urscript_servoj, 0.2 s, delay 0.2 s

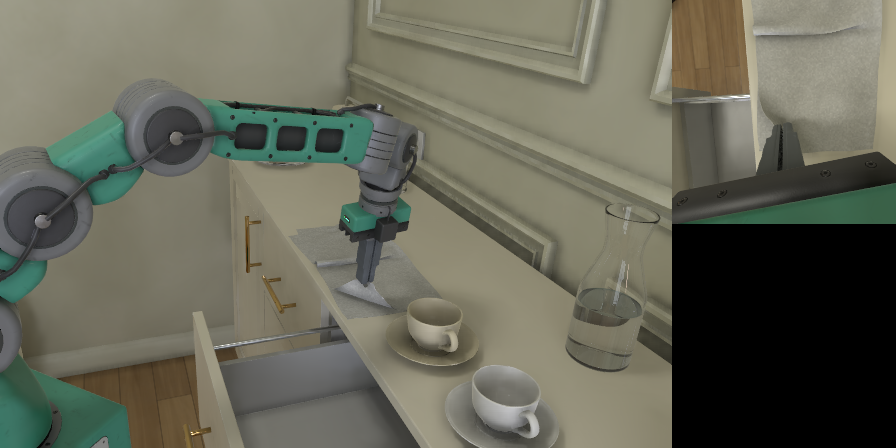R joints 35 37 13 56 -32 70 -59, 599 -276 921, 12 14 -98, 81 -59 2, 2. Torso joints 458. Camera -287 -602 1418, 84 37 -39, 42 -91 4
servoj([0.6174, 0.6486, 0.2280, 0.9758, -0.5502, 1.2201, -1.0384])
rq_move(251)
set_torso([0.458])

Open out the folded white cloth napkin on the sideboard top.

servoj([0.5290, 0.7234, 0.1773, 0.8100, -0.3592, 1.2919, -1.1240])
rq_move(243)
